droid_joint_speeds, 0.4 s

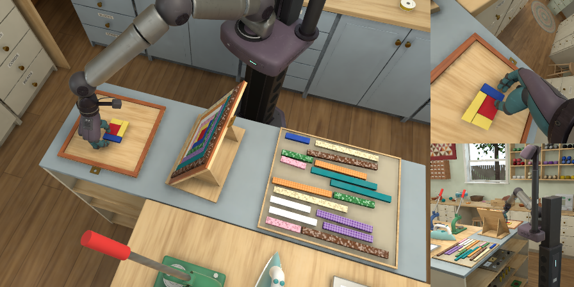R joints 9 66 -12 53 32 52 -60, 700 -114 910, -27 -13 -95, 83 48 -30, 27, tips 15 26 125, 24 67 125, 6 67 126, -10 40 66, -22 39 59. Torso joints 745. Base. Camera 819 525 1894, -33 -31 -89, -70 72 1

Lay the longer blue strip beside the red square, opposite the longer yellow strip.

[-0.12, -0.37, 0.01, 0.47, -0.01, -0.13, 0.02, 0.73, 0.000, 0.000, 0.000, 0.000, -0.003, 0.000, 0.000, 0.000, 0.000, 0.000, 0.000, 0.000, 0.000, 0.000, 0.000, 0.000, 0.000, 0.000, 0.000]
